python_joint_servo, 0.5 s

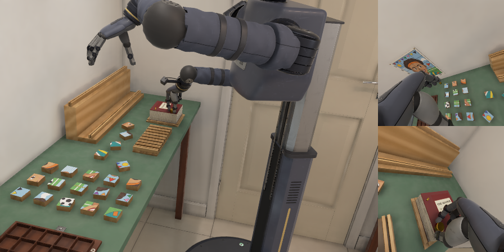R joints -37 24 15 129 -8 -85 75, 264 -444 856, 0 0 -100, 32 -95 0, 6, tips 10 30 125, 21 58 124, 7 45 70, -10 42 62, -21 40 56. L joints 99 16 -85 106 64 -94 88, 508 -29 1182, 0 0 -100, -100 0 0, 96, tips 15 12 123, 21 -106 124, 4 -106 125, -13 -107 122, -28 -104 102. Torso joints 794. Base. Camera 466 1025 1470, -17 -89 -42, -98 15 8
right.servo_j([-0.641, 0.415, 0.262, 2.256, -0.139, -1.484, 1.316])
right.gripper.move(0.006)
right.move_thumb(0.010, 0.030, 0.125)
right.move_index(0.021, 0.058, 0.124)
right.move_middle(0.007, 0.045, 0.070)
right.move_ring(-0.010, 0.042, 0.062)
right.move_little(-0.021, 0.040, 0.056)
left.servo_j([1.735, 0.272, -1.486, 1.845, 1.111, -1.644, 1.535])
left.gripper.move(0.096)
left.move_thumb(0.015, 0.012, 0.123)
left.move_index(0.021, -0.106, 0.124)
left.move_middle(0.004, -0.106, 0.125)
left.move_ring(-0.013, -0.107, 0.122)
left.move_little(-0.028, -0.104, 0.102)
torso.move(0.794)
base.move(0.000, 0.000, 0.000)

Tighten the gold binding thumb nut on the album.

right.servo_j([-0.642, 0.415, 0.264, 2.257, -0.138, -1.485, 1.316])
right.gripper.move(0.010)
right.move_thumb(0.018, 0.027, 0.125)
right.move_index(0.015, 0.064, 0.125)
